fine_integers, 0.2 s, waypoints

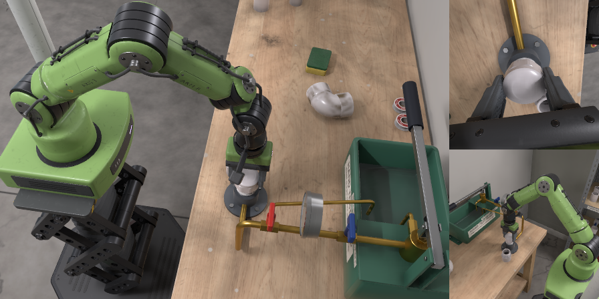R 450 -12 98, 0 0 -100, -100 0 0, 55. Camera 480 -538 914, -9 59 -80, 99 15 0
44998,-1151,9841,22198,-22225,-26,5526

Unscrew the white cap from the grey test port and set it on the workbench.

44918,-1051,10210,27045,-15951,-38,4565
